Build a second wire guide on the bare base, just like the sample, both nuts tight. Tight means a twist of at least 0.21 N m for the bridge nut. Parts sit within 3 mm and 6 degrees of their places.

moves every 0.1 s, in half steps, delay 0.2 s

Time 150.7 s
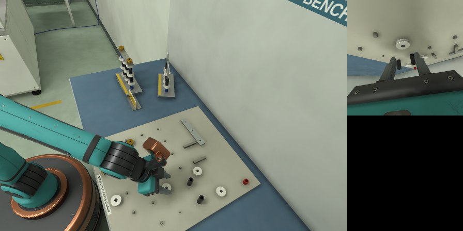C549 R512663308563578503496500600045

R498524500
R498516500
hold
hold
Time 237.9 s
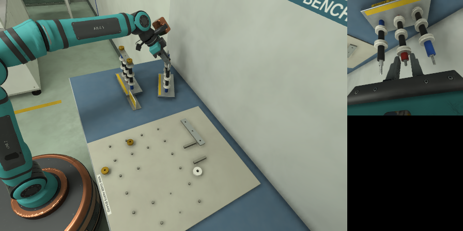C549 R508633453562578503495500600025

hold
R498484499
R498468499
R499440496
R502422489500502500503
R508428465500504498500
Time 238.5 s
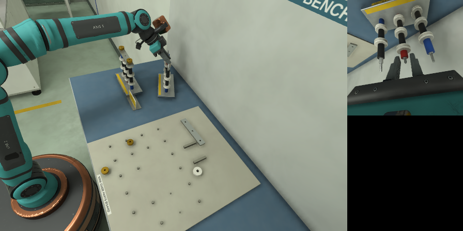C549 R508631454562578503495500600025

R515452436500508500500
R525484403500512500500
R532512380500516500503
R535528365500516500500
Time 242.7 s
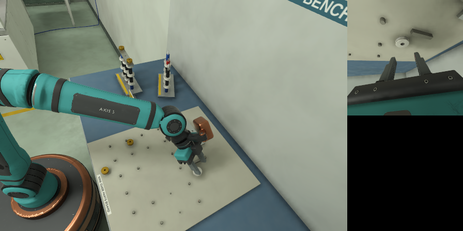C549 R543660325556578471546500589046

R497546500
R496538501
R496524501
R497512500500500500500
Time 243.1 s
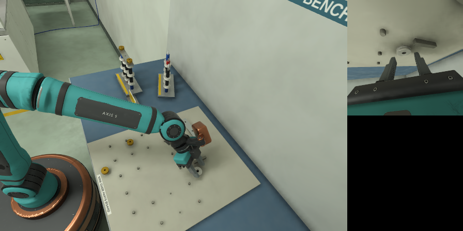C549 R543668325556578471546500589046

hold
hold
R497498500500500500460
R497498500500500500460
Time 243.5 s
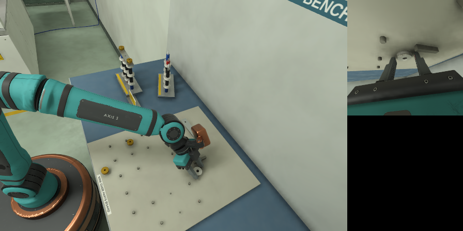C549 R543670325556578471546500589046

R497498500500500500460
R497496500500500500490
R497496500500500500490
R497496500500500500490
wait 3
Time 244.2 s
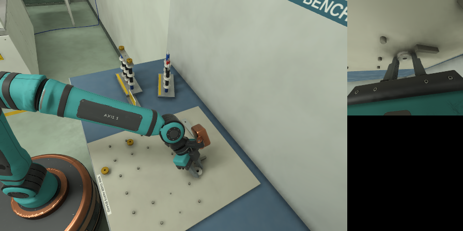C549 R543670325556578471546500589033

hold
R497484500
R496468504
R491444520500498500500
R487426541500494500500
R477422575500490500500
R468430605500484500500
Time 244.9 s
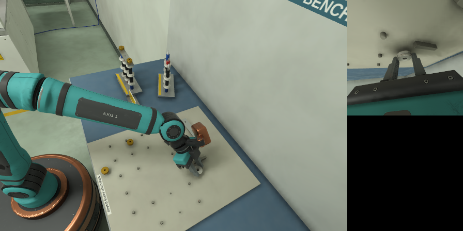C549 R542666325556578471546500589033

R460436624500482500500
R458438634501480499500
R457440636502482499500
R458442636502480499500
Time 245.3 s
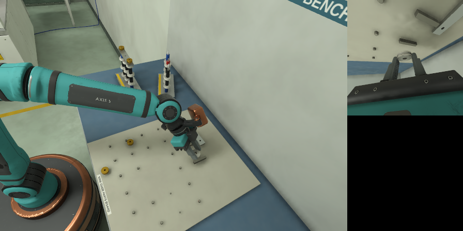C549 R538655339558578475540501592033

R457442635500480500500
R458442636501480502500
R457442636501480502500
R457440637502480499500
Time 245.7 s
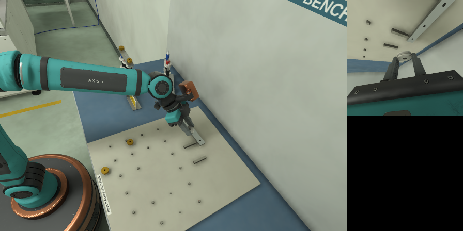C549 R531645363560578482529501596033

R456442636502480499500
R457440638502480499500
R457442636501482502500
R457442638501482502500
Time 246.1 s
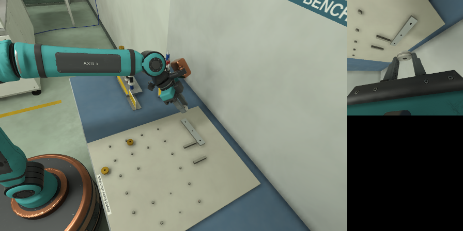C549 R525636385562577488518500598033

R458442637500480500500
R458442637502480499500
R457442637502480499500
R458444636502482499500
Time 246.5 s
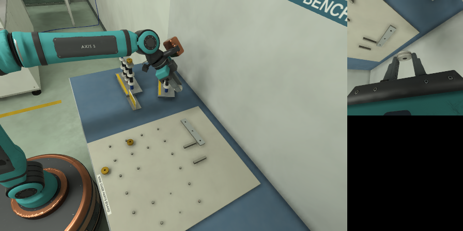C549 R519628404562578493510501600033

R459456631500484500500
R463472619500486500500
R469492593
R478504562
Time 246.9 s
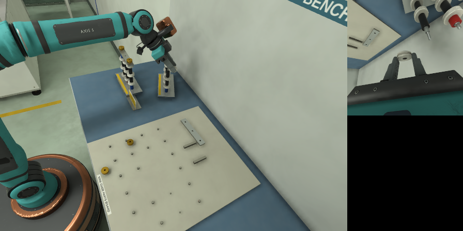C549 R512619428563578500499501600033

R487508535
hold
hold
hold
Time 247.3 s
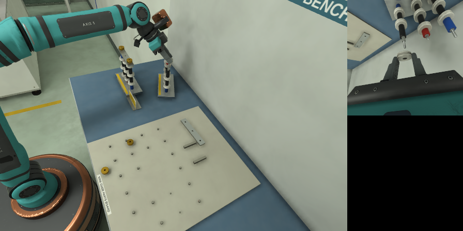C549 R509620438563578502496501600033

hold
hold
hold
R500498498
R499498496
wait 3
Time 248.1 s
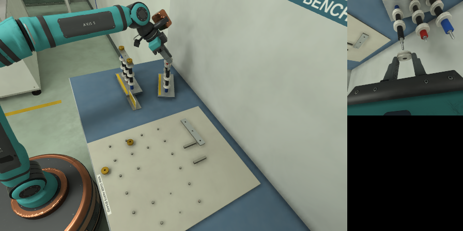C549 R509620439563578502496500600033

R498510499
R498522499
R498536499
R498544499
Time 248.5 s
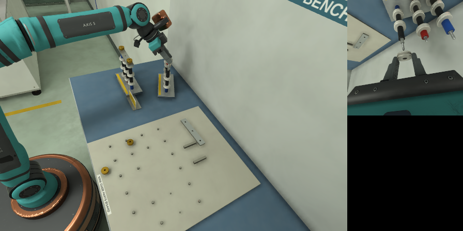C549 R509621439563578502496500600033

R498542499
R498536499
R500528498
R500522498
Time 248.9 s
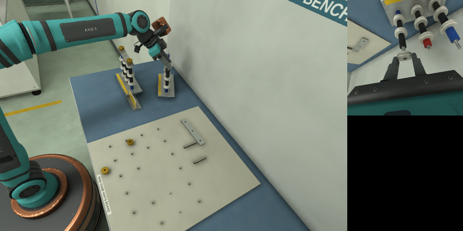C549 R509628439563578502496500600033

R500514498
hold
hold
hold
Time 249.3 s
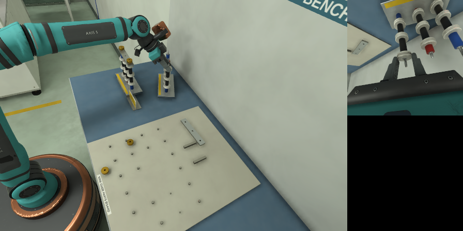C549 R509632438563578502496500600033

R498498500500500500511
hold
hold
hold
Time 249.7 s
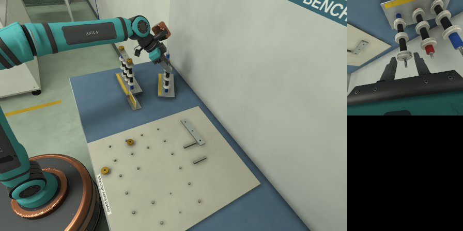C549 R509632439563578502496500600044

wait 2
R485492498
R472486495
R457472486500504502500
R454462473501510506500
R475454451502520514500
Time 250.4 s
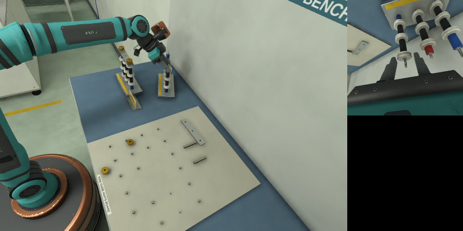C549 R507631439563578502496500600044

R504452432501528520500
R534458419501536525500
R547468413503540526500
R552478408505544526500
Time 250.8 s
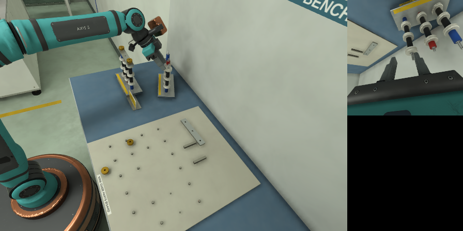C549 R503625432559581498504500600044

R553490407505544527500
R553508408507546526500
R551522412508544527500
R551540413510544526500
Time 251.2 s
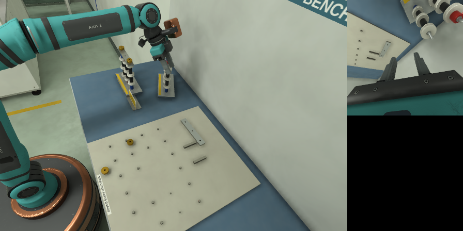C549 R511621419544589489527499596044

R550552416512544525497
R549566420514544525500
R549574420515544522500
R549582423516544522500
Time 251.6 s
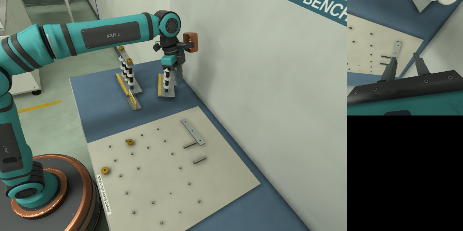C549 R519627405527595485549500587041

R549586422517544521500
R548588421520544519500
R550590421519542517500
R551586423518536514500
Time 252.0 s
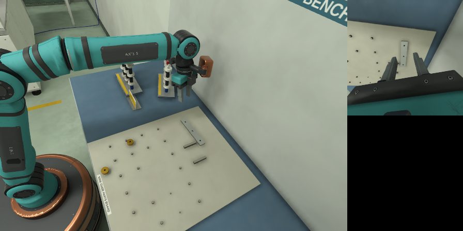C549 R527639392512599489569500573041

R548582430514528511500
R539566443508518507500
R526546459504510504500
R514526476
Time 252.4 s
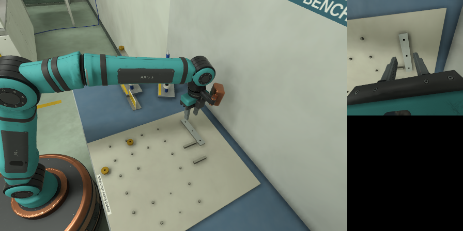C549 R537655379501600499583500555041

R505510489
hold
hold
hold
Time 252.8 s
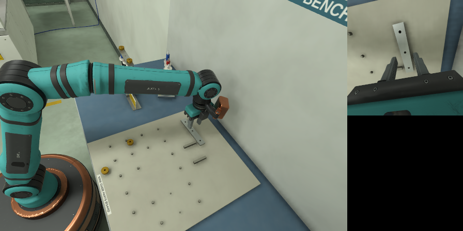C549 R540660375499600500585500553041

hold
hold
R496496502
hold
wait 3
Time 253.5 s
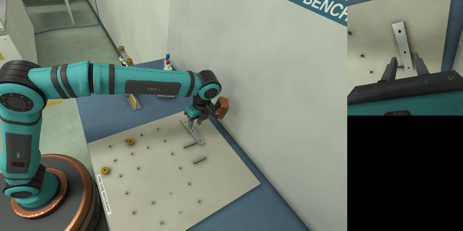C549 R540660375499600500585500553041

R496506500
R497518498
R497536498
R497548498
R497550498
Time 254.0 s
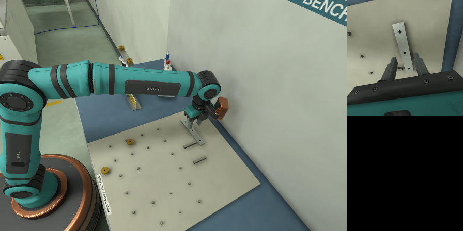C549 R539662375500600500585500553041

R497540498
R497526498
R497514501
R497506501
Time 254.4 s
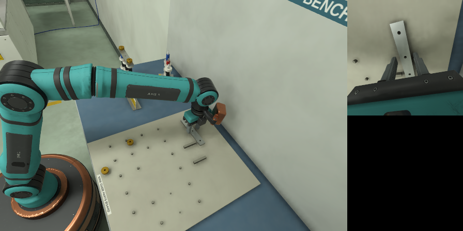C549 R539670375499600500585500553041

hold
hold
R498498499500500500460
hold
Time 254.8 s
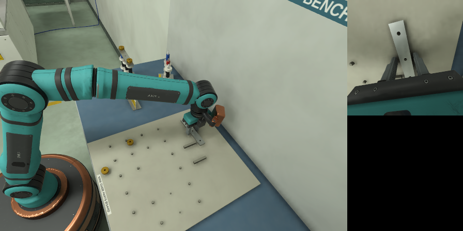C549 R539672375499600500585500553041

hold
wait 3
R497486501
R496470502
R494440506501502498500
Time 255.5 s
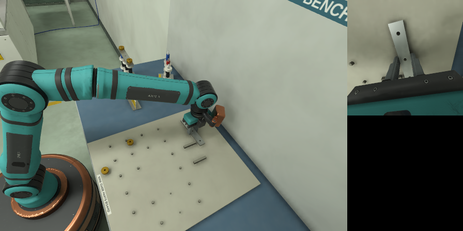C549 R539672375499600500585500553028

R489414515501504498500
R481394533500510500500
R472386553500514500500
R460390576500520500500
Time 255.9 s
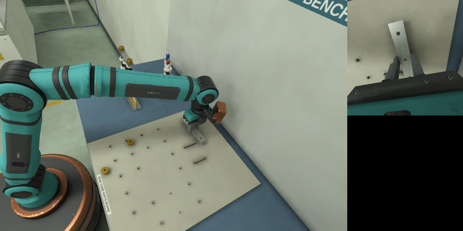C549 R539665375500600500585500552028

R454400591500524500500
R447406599500526500500
R447412603500528500500
R446412603500528500500
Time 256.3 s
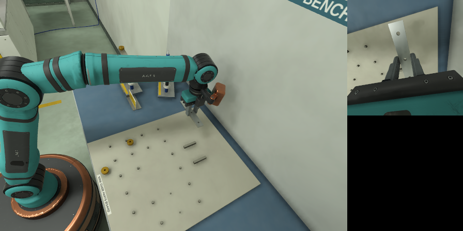C549 R534648385500600500590500544028

R447412604500528500500
R447412604500528500500
R444414606500528500500
R443420608502526501500
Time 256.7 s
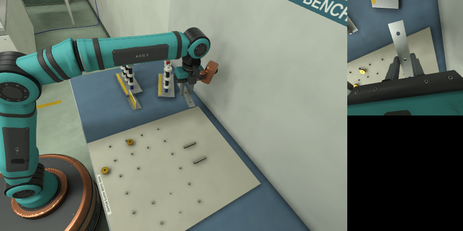C549 R526634402500600500596500529028

R442428611502524500500
R441444614502520502500
R438460618500518502500
R438478619500514500500
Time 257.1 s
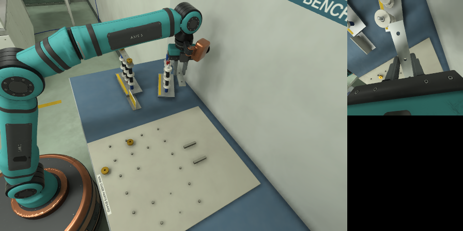C549 R518622419501600500599499515028

R439492618500510500500
R442506612
R448516601
R458522578
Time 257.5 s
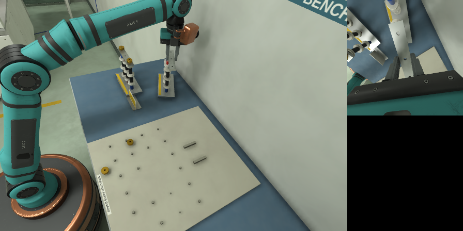C549 R508617438500600499600500506028

R471520554
R483512529
hold
hold
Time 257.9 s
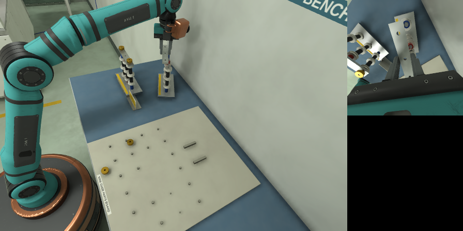C549 R501621452500600499600500505028

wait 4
R498498498
hold
hold
R498496498
hold
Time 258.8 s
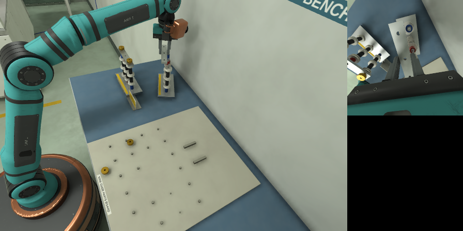C549 R501621453500600500600500505028

hold
R506498498
R516500499
R528506502
R534510502
R526514500
R516516499
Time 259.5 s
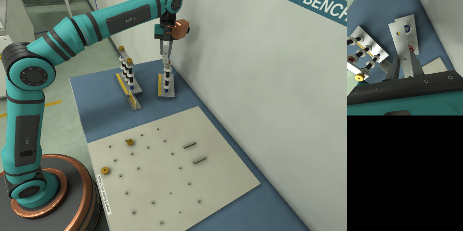C549 R503622453500600500600500505028

R504514498
R500512498
hold
R498504500
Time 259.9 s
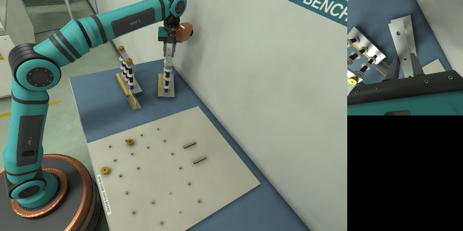C549 R507625454500600500600500505028

R498500500
hold
hold
R498502498
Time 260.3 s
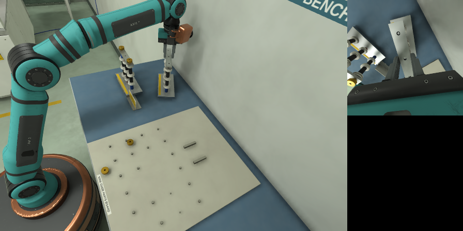C549 R507626454500600500600500505028

R498508498
R498514498
R498516500
R498512500
R498508500
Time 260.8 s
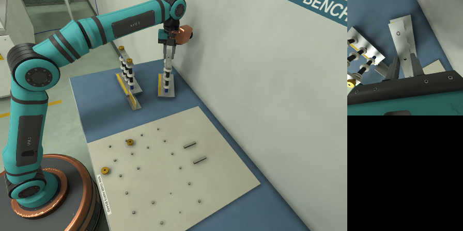C549 R507627454500600500600500505028

hold
R498500500500502500510
R498498500500502500508
hold
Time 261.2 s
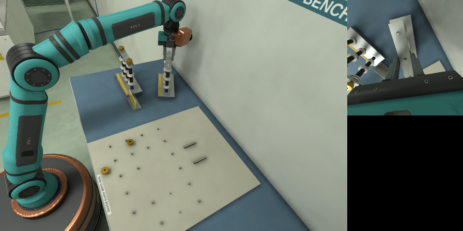C549 R507629454500600500600500505028

hold
R498498498
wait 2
R498484498
R498470496500498500500
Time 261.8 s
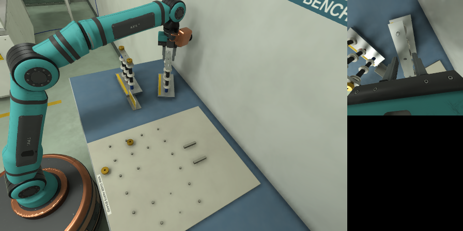C549 R507630454500600500600500504036

R493458482500492500500
R486454463500482500500
R475462436500470500500
R467476414502460500500
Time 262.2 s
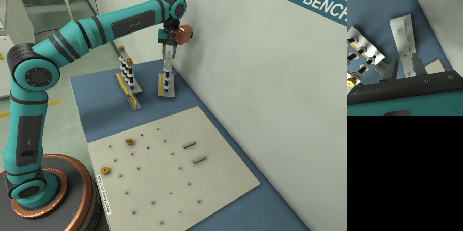C549 R506625452500600500600500508036

R461488397502454500500
R458496390500450500500
R459498386500448500500
R457498387500448500500
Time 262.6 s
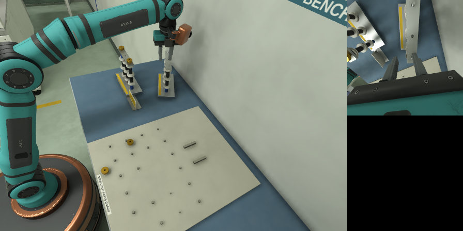C549 R501622437499600500595500531036

R459502385500448500500
R457506388500448500500
R458514389499446497500
R459520389499446497500
